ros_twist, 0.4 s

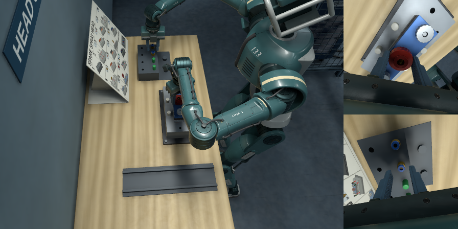R 516 -248 103, 0 0 -100, -99 -11 0, 35. L 387 85 131, 0 0 -100, -85 -52 0, 45. Base. Camera 452 875 1179, -3 -56 -83, -100 -2 5

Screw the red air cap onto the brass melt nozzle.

right_twist: {linear: {x: 0.000, y: 0.000, z: 0.000}, angular: {x: 0.00, y: 0.00, z: 0.00}}
right_gripper: {position: 0.035}
left_twist: {linear: {x: 0.000, y: 0.000, z: 0.000}, angular: {x: 0.00, y: 0.00, z: 0.00}}
left_gripper: {position: 0.060}
cmd_vel: {linear: {x: 0.000, y: 0.000}, angular: {z: 0.000}}
